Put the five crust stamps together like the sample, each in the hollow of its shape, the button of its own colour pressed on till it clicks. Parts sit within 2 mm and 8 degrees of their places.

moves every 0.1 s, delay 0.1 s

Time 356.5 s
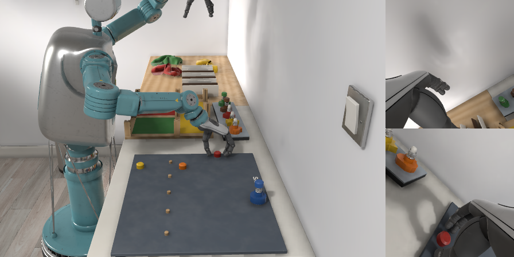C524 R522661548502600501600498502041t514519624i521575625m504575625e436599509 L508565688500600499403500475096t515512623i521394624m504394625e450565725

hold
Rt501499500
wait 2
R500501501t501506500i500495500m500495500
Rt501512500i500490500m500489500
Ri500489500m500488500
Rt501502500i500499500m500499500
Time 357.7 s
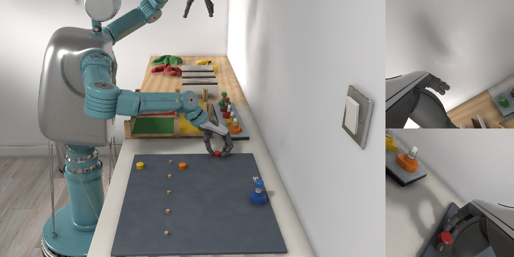C524 R522662548502600501600498502020t515530623i521565625m504565625e436599509 L508565688500600499403500475096t515512623i521394624m504394625e450565725

hold
R500501500t500504499m500499500
Rt501505499
Rt501506499
Rt501507498i499494498m500497499
R500500500
Ri499494499
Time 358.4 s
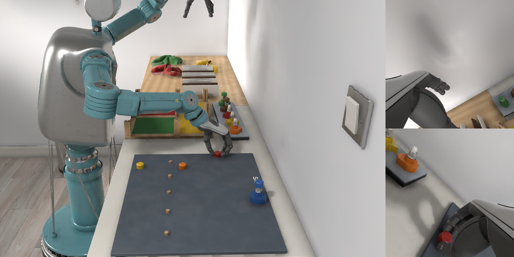C524 R522662548502600501600498502019t515531624i521565625m504564625e436599509 L508565688500600499403500475096t515512623i521394624m504394625e450565725

R500498500t501505499i500496499m500499500
R500496501t501504500
R500492501
R500487500i500497499
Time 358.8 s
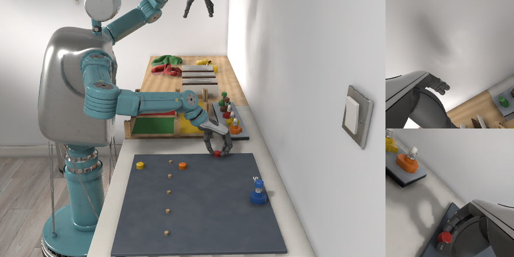C524 R522661549502600501600498502019t515530624i521564625m504564625e436599509 L508565688500600499403500475096t515512623i521394624m504394625e450565725

R501480501t500505499
R501473504
R502469511
R505465520
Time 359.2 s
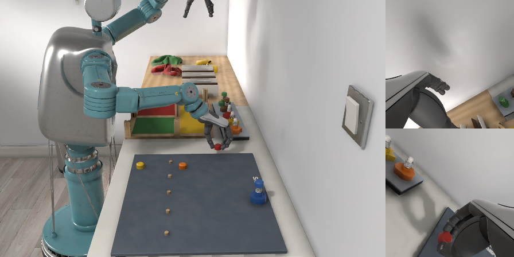C524 R522651550502600501600498502019t515530624i521565625m504564625e436598509 L508565688500600499403500475096t515512623i521394624m504394625e450565725

R508468531
R510476540
R510486546e537491514
R509494550500499500500
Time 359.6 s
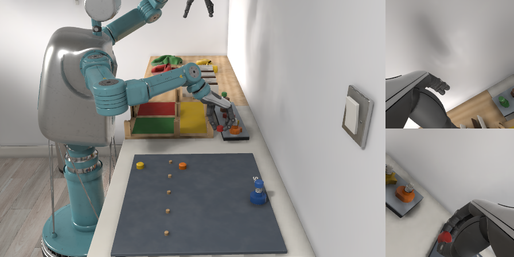C524 R526640563502600501600498502019t515530624i521565625m504564625e449596513 L508565688500600499403500475096t515512623i521394624m504394625e450564725

R509498551
R509501552t501506498i499496499e540493525
R509500550t501507498m501498499
R508498548500499500500
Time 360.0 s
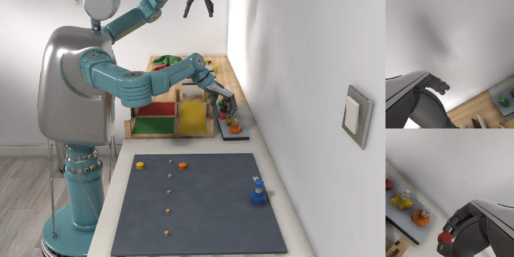C524 R530639585502600501600498503019t515530624i521565625m504564625e465593524 L508565688500600499403500475096t515512623i521394624m504394625e451565725

R508498545t501507498i500495499
R508499543t501506499
R508500540t500505499i500496500
R508500539501499499500
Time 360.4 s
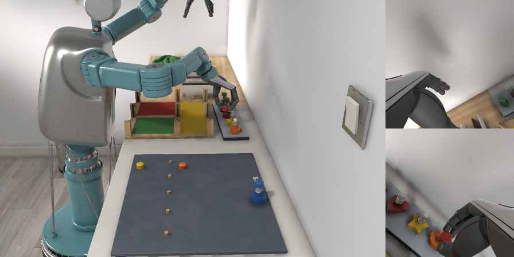C524 R533638603502600501600498504019t515530624i521565625m505564625e478591537 L508565688500600499403500475096t515512623i521394624m504394625e450564725

R507500536m500499500e519496530
R507501533500499500500i500496499
R507500529
R507501527
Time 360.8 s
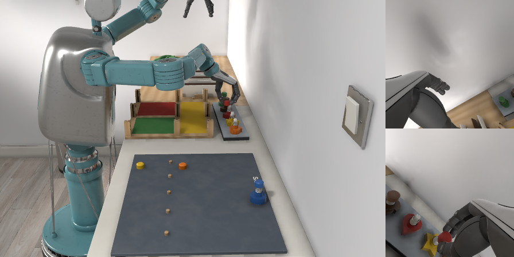C524 R536639618502600501600498505019t515530624i521565626m504564625e485590549 L508565688500600499403500475096t515512623i521394624m504394625e450564725

R506501524
R505502522
R504504519
R503505515
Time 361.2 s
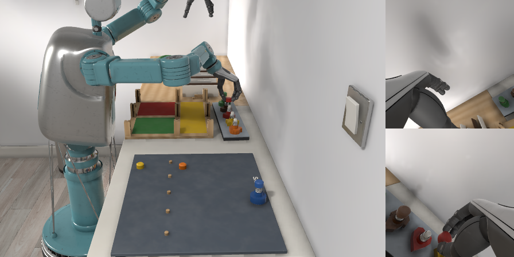C524 R538639628502600501600498505019t515530624i521564626m504564625e488591558 L508565688500600499403500475096t515512623i521394624m504394625e450564725

R502507510
R502508505
R502509502
R501508501
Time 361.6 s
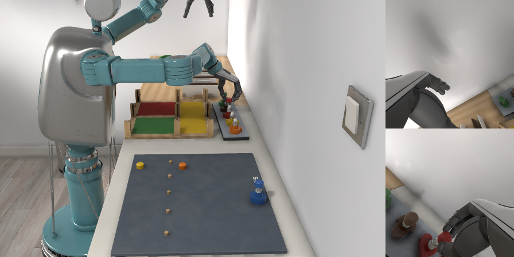C524 R539642631502600501600498505019t515530624i521564626m504564625e489592561 L508565688500600499403500475096t515512623i521394624m504394625e450564725

R500507501t502505499
R499505501
hold
hold
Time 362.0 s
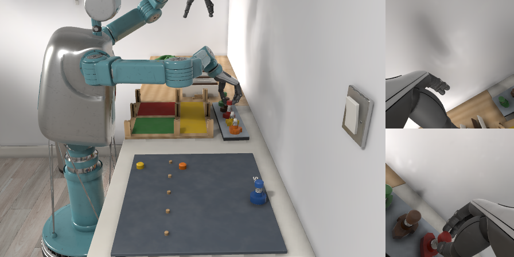C524 R539645632502600501600498505019t516530624i521564626m504564625e490593561 L508565688500600499403500475096t515512623i521394624m504394625e450564725

hold
R501501500
Re499497499
R501501500
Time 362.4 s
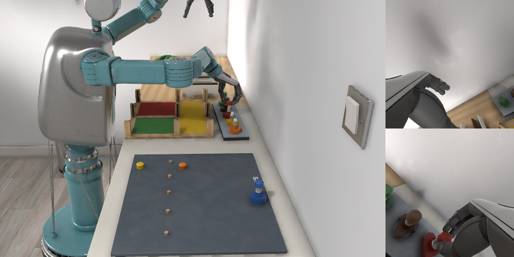C524 R540645632502600501600498505019t516530624i521564626m504564625e490593561 L508565688500600499403500475096t515512623i521394624m504394625e450564725

R501501499
hold
R500502500
hold
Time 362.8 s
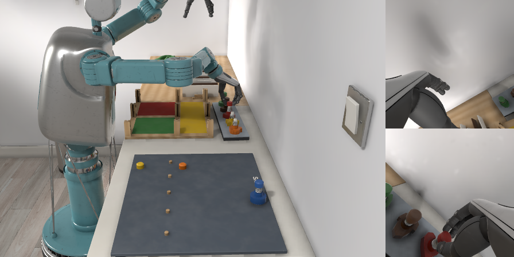C524 R540646632502600501600498505019t516530624i521564626m504564625e490593561 L508565688500600499403500475096t515512623i521394624m504394625e450564725

R500502500
R500503500
R501504500
hold
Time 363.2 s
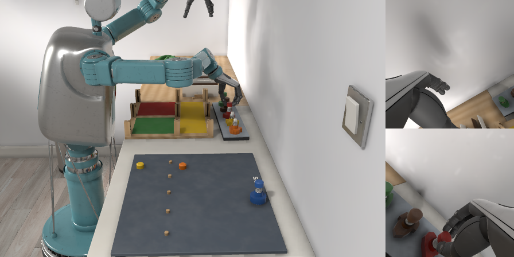C524 R540647632502600501600498505019t516530624i521564626m504564625e490594561 L508565688500600499403500475096t515512623i521394624m504394625e450564725

hold
hold
R499501500501500499500t500510497i499494498m500497499
R499502500t501516495i499490496m500495498
R499503499t501518494i499488496m500494498
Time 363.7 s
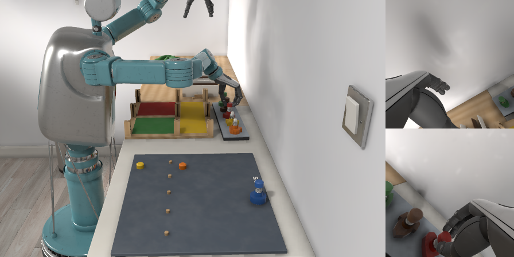C524 R540647632503600502600497505018t516531624i521564625m504564625e490594561 L508565688500600499403500475096t515512623i521394624m504394625e450564725

R500503499
R501503499
R501504499t501520494i499487496m500494498
R502504499t502522492i499485495m500493497
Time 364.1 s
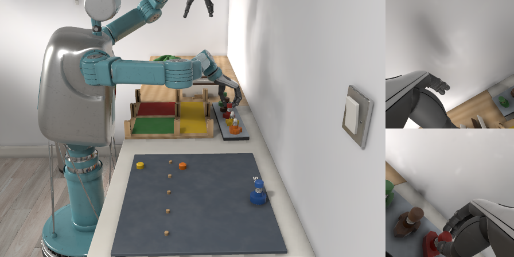C524 R540648632503600502600497505017t516531624i521564625m504563625e490594560 L507565688501600499403500475096t515512623i521394624m504394625e450564725

R502505499t502524491i499484494m500492497
R501506499t502524491
R500507499
hold
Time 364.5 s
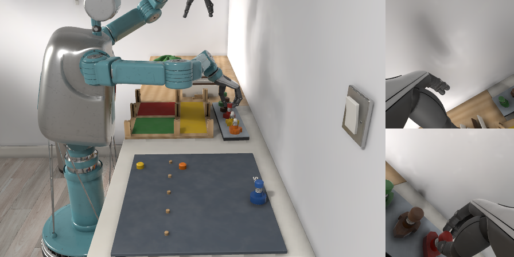C524 R540648632503600502600497505016t515532624i521563625m503562624e490595560 L507565688501600499403500475096t515512623i521394624m504394625e450564725

R500507499
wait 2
R500504499t502522492i500487496m501494498
R500503499t502518494i500489497m501496499
R500502499t501516495i500490498
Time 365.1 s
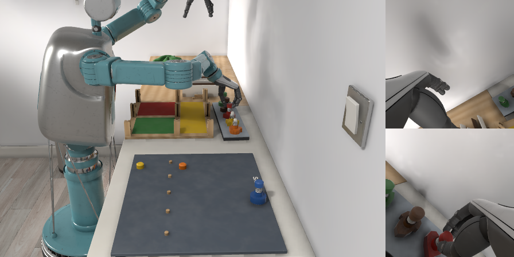C524 R540648632503600502600497505016t515532624i521563625m504562624e490595560 L507565688501600499403500475096t515512623i521394624m504394625e450565725

R500500499t501514496i499491498m501497499
R500499499t500512497i499492498
R500499499t500510497i499493498m500497499
R500498499t500509497i499494498m500497499
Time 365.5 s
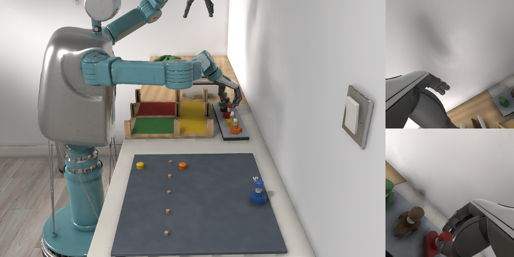C524 R540648632503600502600497505017t515531624i522563625m504563625e490595560 L508565688500600499403500475096t515512623i521394624m504394625e450564725

R500497499t500505499i499497499m500499500
R501496500t500504499
R501497501500501500500t500506499m500498499
R500498501499502500500
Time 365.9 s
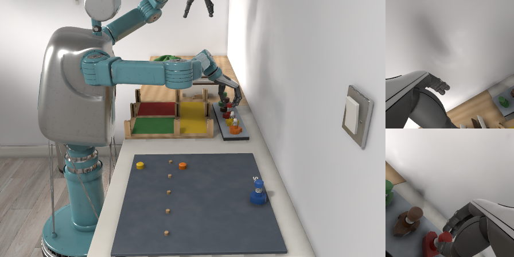C524 R540647631503600502600497505019t515530624i521564625m504563626e489594560 L508565688500600499403500475096t515512623i521394624m504394625e450564725

R500498501499504501500t501507498
R500499501499504501500
R499499501499504501500
R499500500499504500500
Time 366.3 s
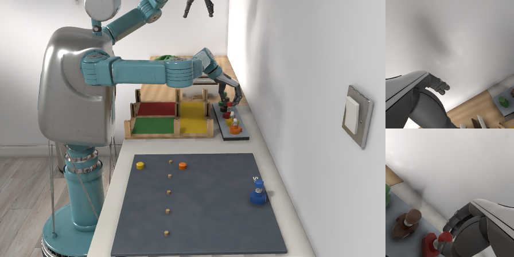C524 R540646632502600501600498500018t515531624i521564625m504563625e490594563 L508565688500600499403500475096t515512623i521394624m504394625e450564725

R500500500499503500500
R500501500i500495498
hold
Ri500495499
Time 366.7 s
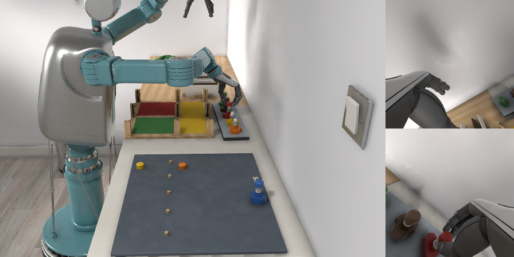C524 R540646632502600499600498497018t515531624i521564625m504563625e490594564 L508565688500600499403500475096t515512623i521394624m504394625e450564725

hold
hold
hold
R500500500500499500500
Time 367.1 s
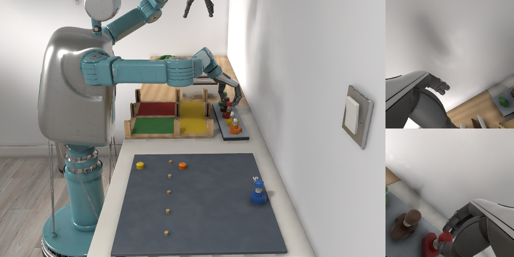C524 R539646632502600499600498497018t515531624i521564625m504563625e490594564 L508565688500600499403500475096t515512623i521394624m504394625e450564725

R500501500500497500500
R501501500501496500500
R501501500501496499500
R500501500501496499500
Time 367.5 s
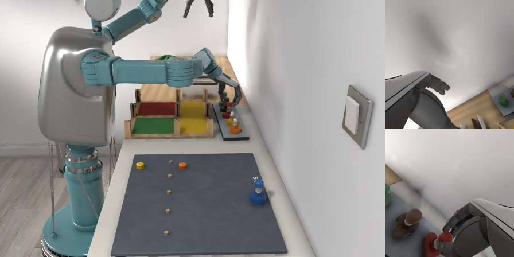C524 R540647632502600500600498501018t515531624i521564625m504563625e490594562 L508565688500600499403500475096t515512623i521394624m504394625e450564725

R499501499501497500500
R500501499501498500500
hold
R500500500500499500500
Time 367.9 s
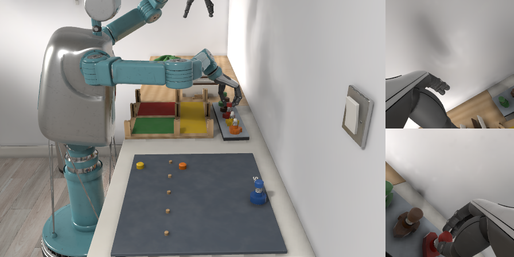C524 R540647632503600501600497505018t515531624i521564625m504563625e490595561 L508565688500600499403500475096t515512623i521394624m504394625e450564725

hold
hold
hold
R500499501
hold
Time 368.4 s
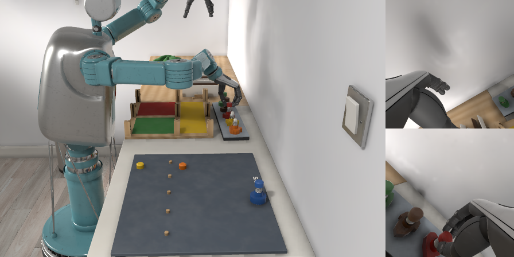C524 R540647632502600501600497505018t515531624i521564625m504563625e490594561 L508565688500600499403500475096t515512623i521394624m504394625e450564725

R500500500
R500501500
Re499497500
R500502501
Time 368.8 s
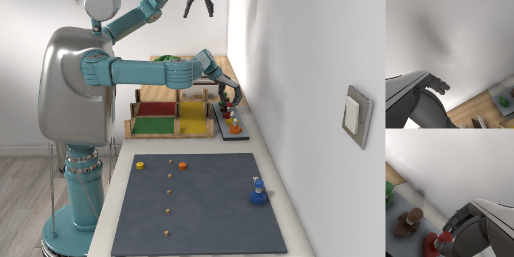C524 R540647632502600501600497505018t515531624i521564625m504563625e490594561 L508565688500600499403500475096t515512623i521394624m504394625e450564725

R500502501501500499500
hold
R500501501500500500500
R499501500
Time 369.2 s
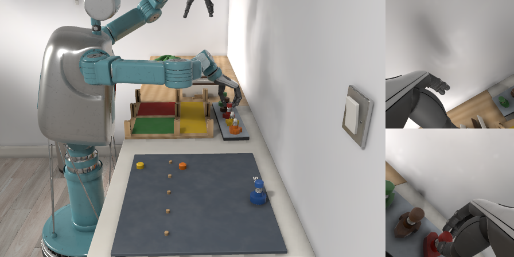C524 R540648632503600502600497505018t515531624i521564625m504563625e489594561 L508565688500600499403500475096t515512623i521394624m504394625e450564725

hold
R500502499
R500502500
hold
